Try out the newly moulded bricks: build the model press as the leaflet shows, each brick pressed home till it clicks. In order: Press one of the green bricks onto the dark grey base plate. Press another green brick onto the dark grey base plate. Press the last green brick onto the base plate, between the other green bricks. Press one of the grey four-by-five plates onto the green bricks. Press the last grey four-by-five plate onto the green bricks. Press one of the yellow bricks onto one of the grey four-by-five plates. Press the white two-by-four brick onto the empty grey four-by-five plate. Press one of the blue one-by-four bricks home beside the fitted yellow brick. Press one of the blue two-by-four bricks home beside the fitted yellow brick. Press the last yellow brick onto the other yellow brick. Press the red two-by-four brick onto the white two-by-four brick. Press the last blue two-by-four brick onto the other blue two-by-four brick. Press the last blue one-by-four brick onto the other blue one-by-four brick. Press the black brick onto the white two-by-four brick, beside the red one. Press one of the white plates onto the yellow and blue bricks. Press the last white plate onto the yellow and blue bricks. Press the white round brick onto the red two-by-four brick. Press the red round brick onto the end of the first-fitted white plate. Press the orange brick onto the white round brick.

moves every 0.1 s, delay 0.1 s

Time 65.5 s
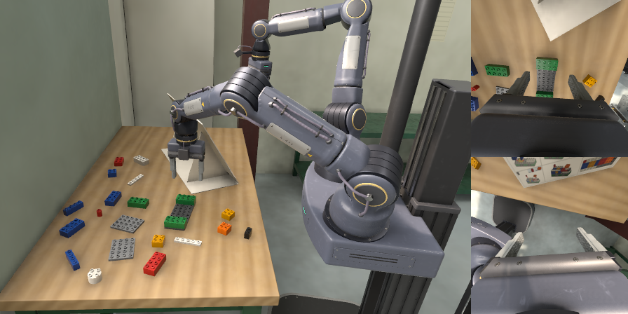C526 R523580560500600501465500594110e597504536 L465634487501600500599499489079e507546428

R501482498e496477498 L501483499e499481501
R501489498e496483498 L501489499e498488501
Re496493499
hold
hold
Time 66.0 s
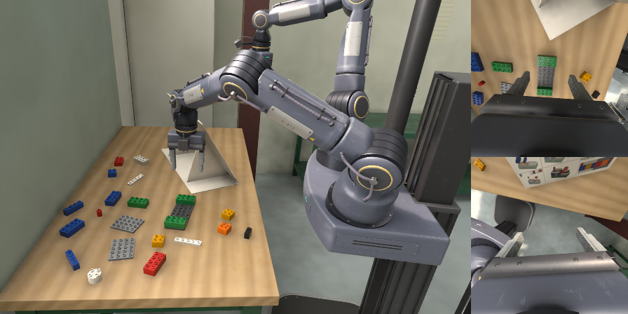C526 R523574560501600501465500594110e596496536 L465628487501600500599499489079e506538428

hold
L501499499
B503496504
B511486512
B521474523
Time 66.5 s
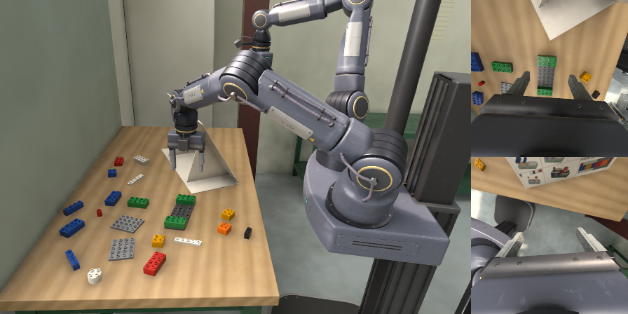C526 R522573560500600501464499593110e594496538 L465628486501600500599499489079e505538429

R499501503 B530464533
B535458539
B538456541
B537456540
B533461536
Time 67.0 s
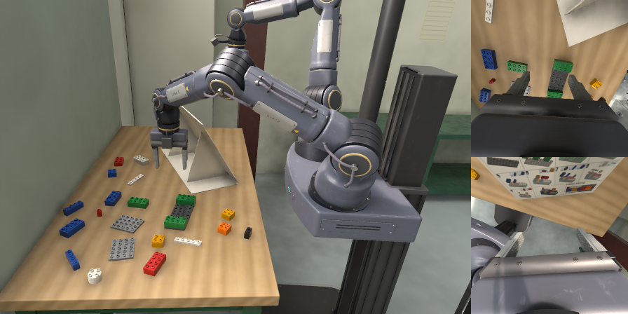C526 R495574571500600501453500588110e567496559 L447628491501600500600499502079e494538439

B526469529
B516480518
hold
hold
hold
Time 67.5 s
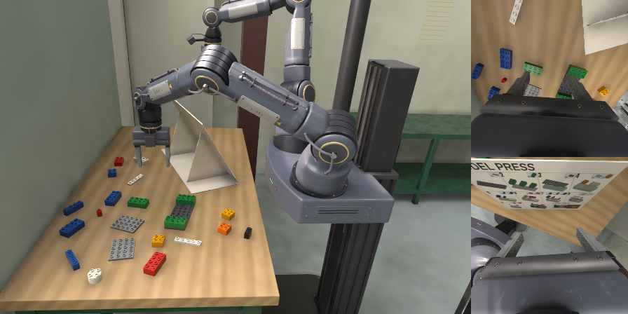C526 R479574576501600501446500584110e556496568 L437628492501600500600499509079e489538443

hold
hold
hold
hold
hold
